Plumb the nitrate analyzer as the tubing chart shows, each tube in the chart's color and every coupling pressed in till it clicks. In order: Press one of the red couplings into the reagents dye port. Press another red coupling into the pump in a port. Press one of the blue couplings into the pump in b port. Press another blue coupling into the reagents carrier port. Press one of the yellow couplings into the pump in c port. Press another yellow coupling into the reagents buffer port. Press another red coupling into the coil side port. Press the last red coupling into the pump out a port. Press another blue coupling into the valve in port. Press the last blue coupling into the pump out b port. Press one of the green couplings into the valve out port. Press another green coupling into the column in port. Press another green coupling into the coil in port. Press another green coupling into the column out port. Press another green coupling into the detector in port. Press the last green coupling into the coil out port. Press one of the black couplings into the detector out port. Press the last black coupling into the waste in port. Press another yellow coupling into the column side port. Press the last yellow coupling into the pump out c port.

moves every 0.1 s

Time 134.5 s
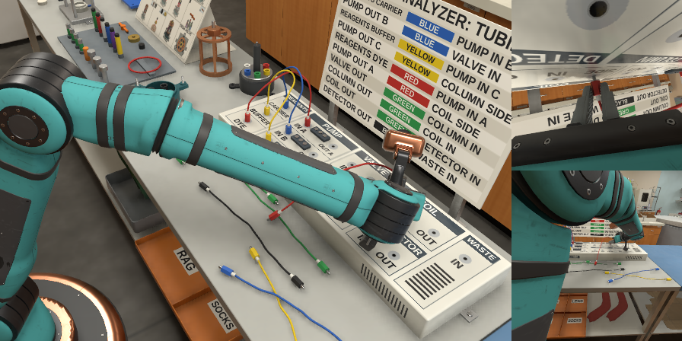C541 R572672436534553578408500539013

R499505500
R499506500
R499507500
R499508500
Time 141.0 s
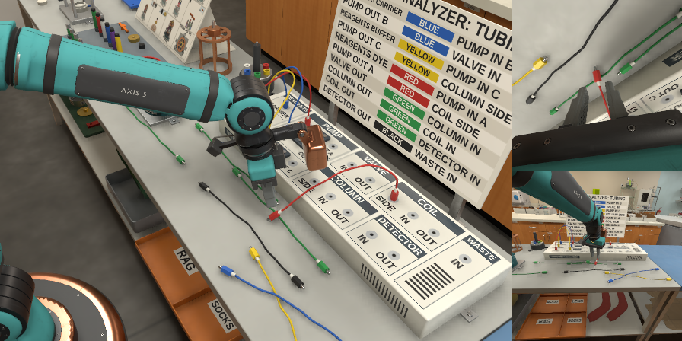C541 R508676435520598501494500600027

R499499500
hold
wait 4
R499501500500501500497
R500503500500501501507
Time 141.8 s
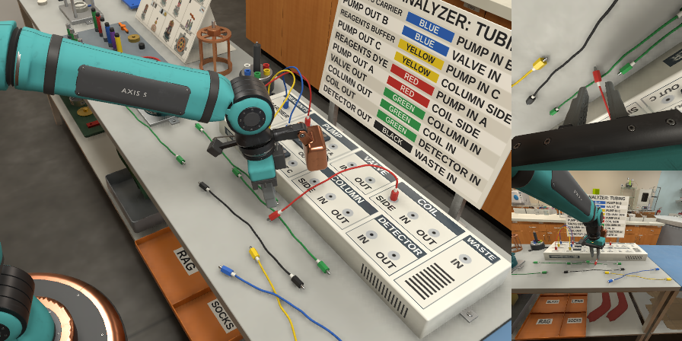C541 R508676435520598501495500600025

R501506500500501503500
R502509500500500504500
R503512501500501504500
R504514502499501504500
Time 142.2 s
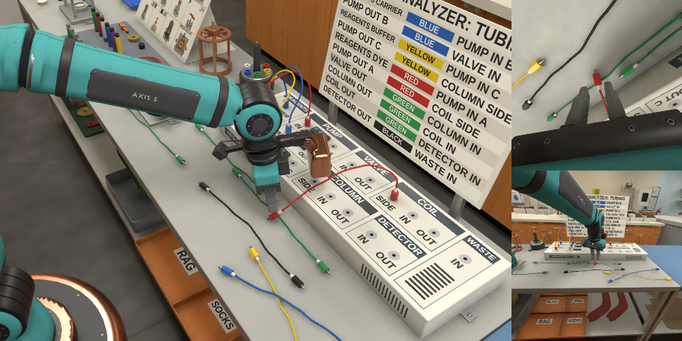C541 R510680435515599500496500600024

R503515502
R503515501
R501513500
R501510500
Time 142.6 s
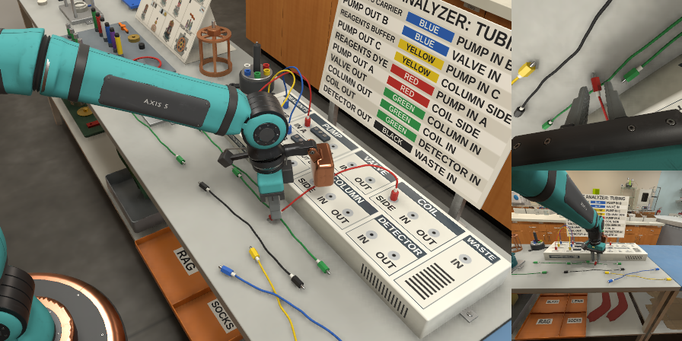C541 R511686435514599500496501600024

R500507500
R500505500
R499503500
hold
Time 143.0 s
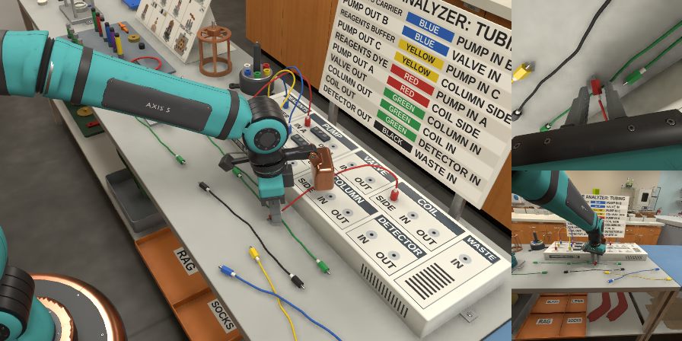C541 R511688435514599500496501600024

hold
hold
R499498500500500500475
hold
hold
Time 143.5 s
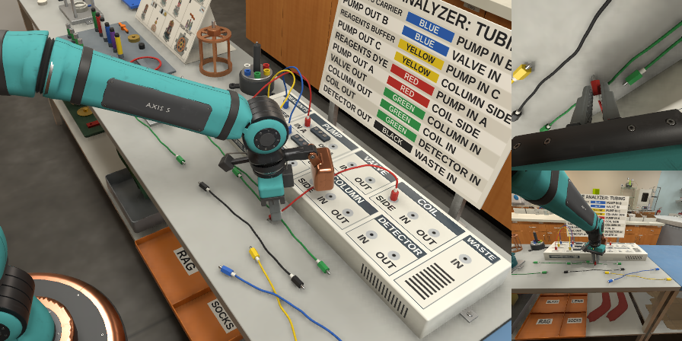C541 R511688435514599500496501600013

hold
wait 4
R498494499500499499500
R497489498500499498500
R497481498500498497500
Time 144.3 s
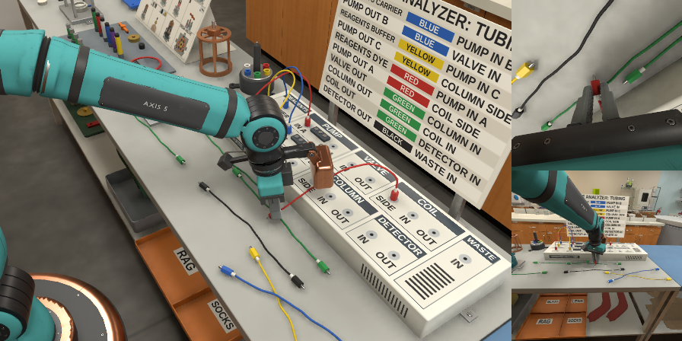C541 R511686435515599500495501600013

R497475498500497496500
R498467500501495493500
R498462502502493491500
R500460507503490488500
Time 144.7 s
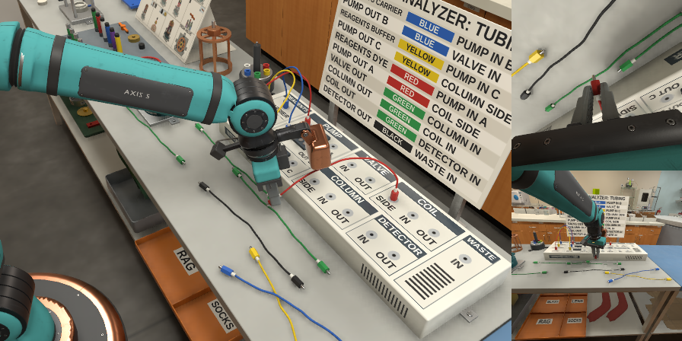C541 R510674435524597503488500599013

R503462511503488487500
R507466515504487487500
R510469519504487487500
R512473521504486487500
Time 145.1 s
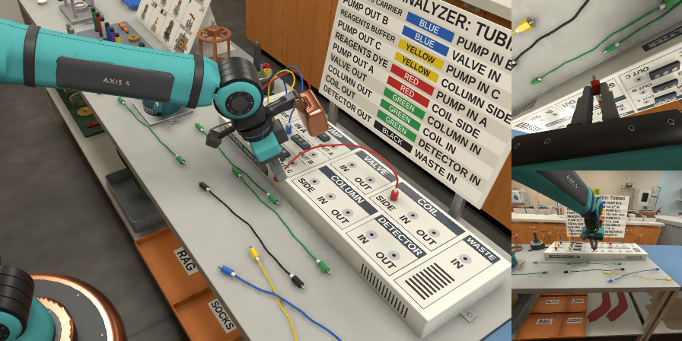C541 R513663441538592512472499596013

R512477523504486487500
R513483524504486487500
R515489526505487486500
R519494529506487486500
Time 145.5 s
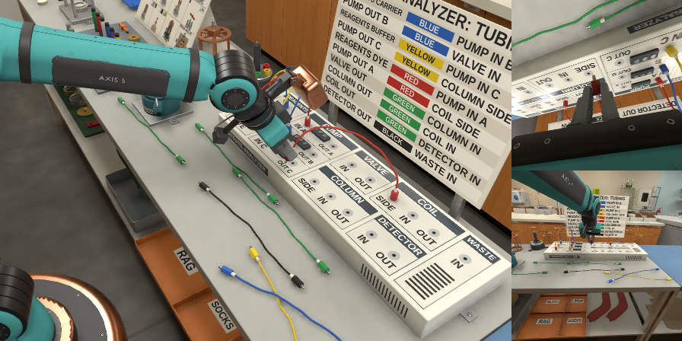C541 R519657450549584524456501590013

R522497531507488487500
R525498533508488487500
R527499534509488488500
R528499534509489488500
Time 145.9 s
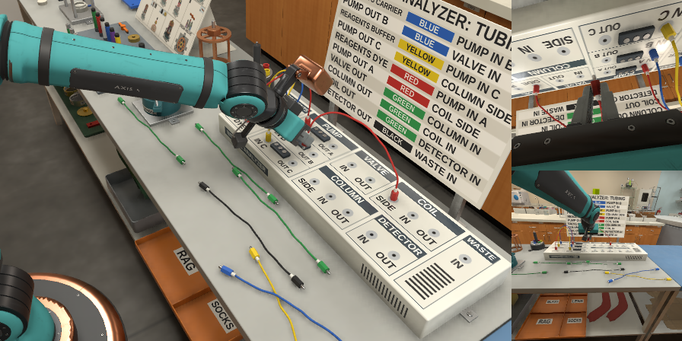C541 R528657462557573539443500582013

R528501534508490489500
R527502533508490490500
R527505531507491492500
R527510528507492493500
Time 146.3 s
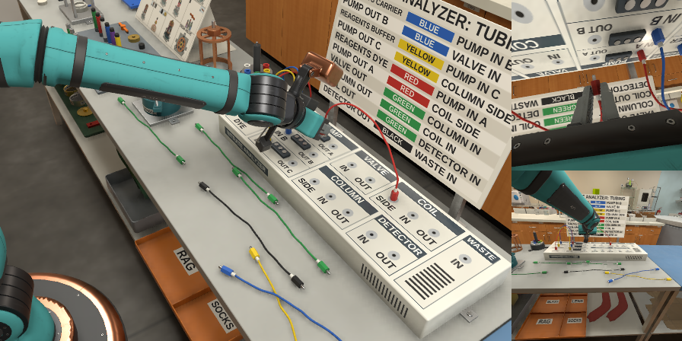C541 R539659473559562552433501575013

R524516525505494495500
R517520518504496496500
R509520511
R503517504
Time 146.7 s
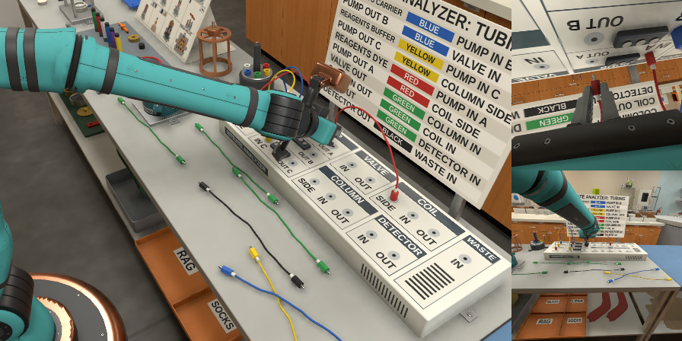C541 R545666479559557557430500571013

R500513502
hold
R499503500
R499499500500499500500
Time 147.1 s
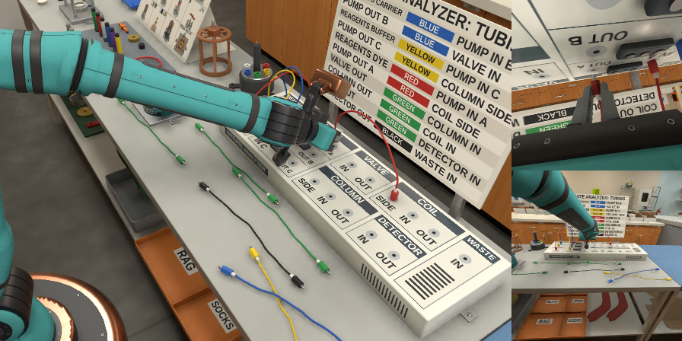C541 R545669480559557557430500571013

hold
hold
R500499502
R500500503
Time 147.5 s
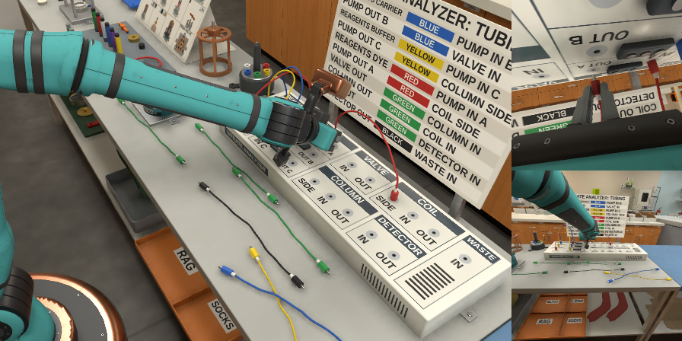C541 R546669480558557558429500571013

R500502503
R499504501
R499505500
R499505500
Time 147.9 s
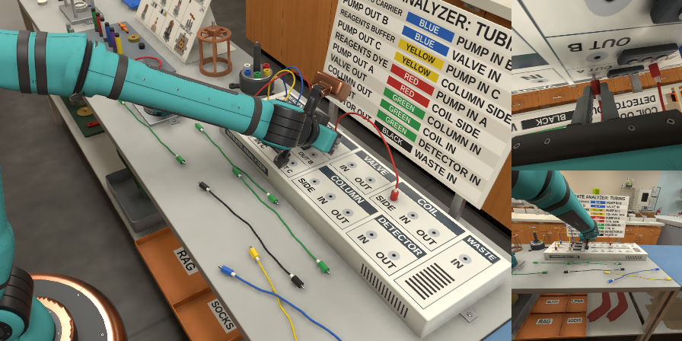C541 R546671480558557558429500571013

R499504500
R499504500
R499505500
R499507500
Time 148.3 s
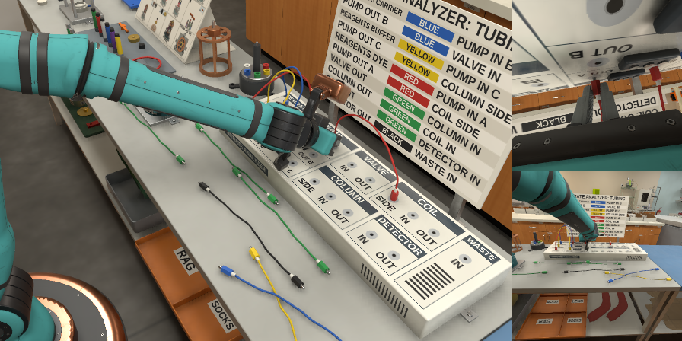C541 R546673480559556558429500571013

R499508500
R499509500
R499509500
R500508501
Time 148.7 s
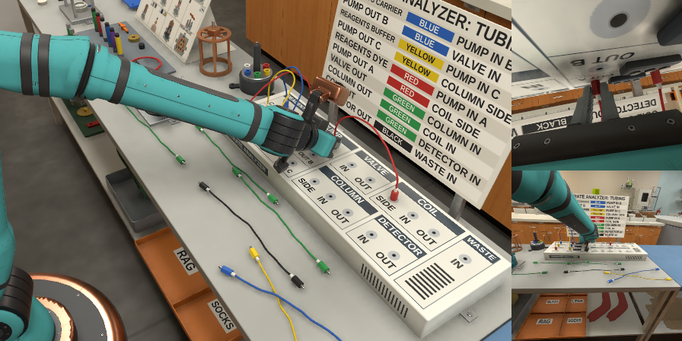C541 R546674480559555559429500571013

hold
R500509501
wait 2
R500507501
R500506501
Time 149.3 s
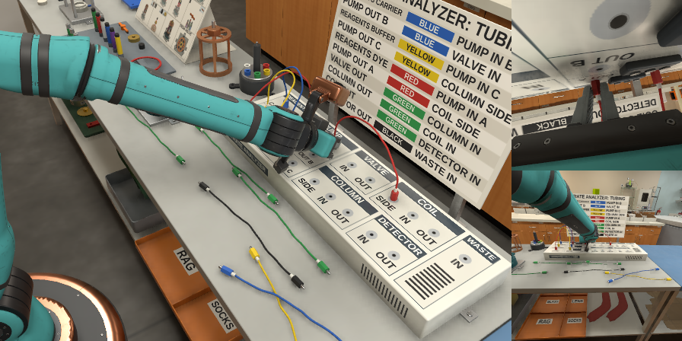C541 R546674480559555559429500571013

R500504500
R500503500
R500502501
hold
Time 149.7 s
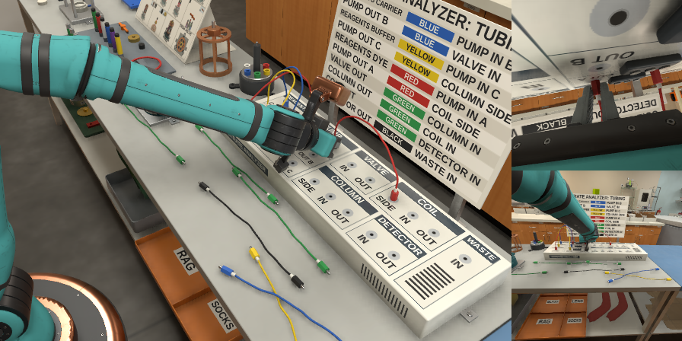C541 R546674480559556558429500571013

R500502502
hold
hold
R501502501500500500514
R501503501500500500504
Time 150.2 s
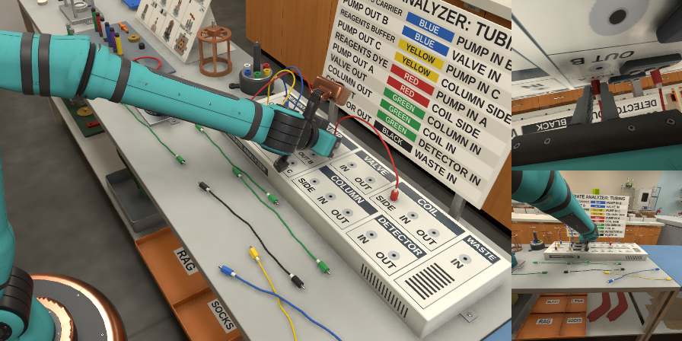C541 R546674480558556558429500571016

hold
hold
hold
hold
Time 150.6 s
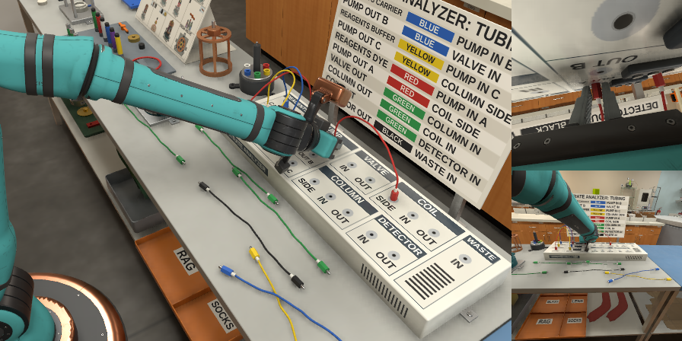C541 R547675481558557558429500571017

hold
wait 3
R495495497
R491491493500500500505
R485485488
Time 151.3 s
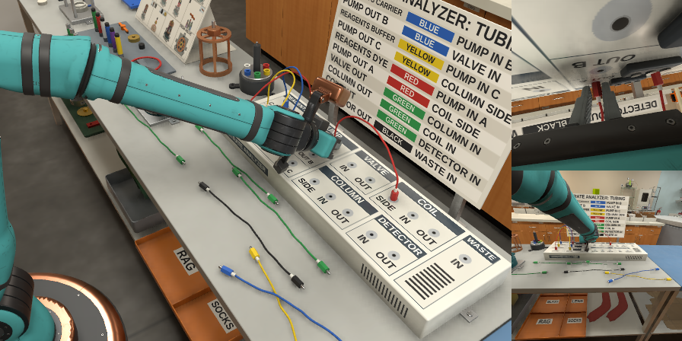C541 R545674480558557558429500571022

R481482482499501500500
R474478476497503503500
R469475471494505506500
R467474470491507509500
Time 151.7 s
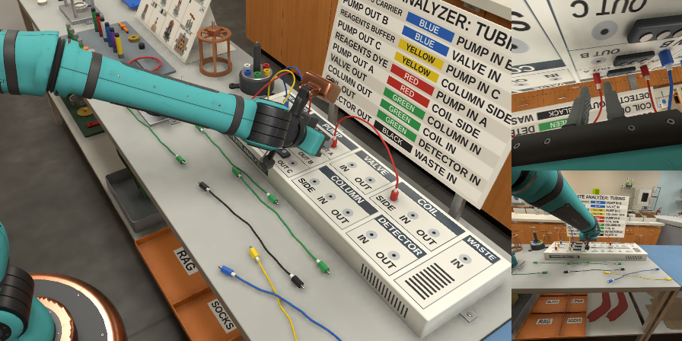C541 R537667472558560555431500573022

R467476470489510511505
R468482470489511513500
R468488469490512514497
R468494469491513515500
